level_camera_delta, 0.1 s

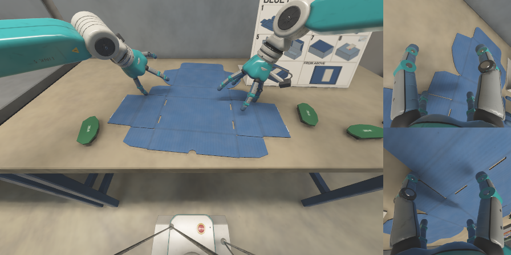R 166 271 382, -34 94 1, -94 -34 0, 126, tips 0 -72 123, 73 0 123, 0 73 123, -73 0 123. L -161 248 470, 23 74 63, 26 -67 70, 126, tips 0 72 123, 73 0 123, 0 -70 124, -73 0 124. Base. Head 0 50. Camera 1107, 0 77 64, 100 0 0

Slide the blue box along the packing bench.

R501502490499499501500t500499500i500500500r500500499 L499502484500498500500t500500500i499500500m500492496r500500500 B500500500
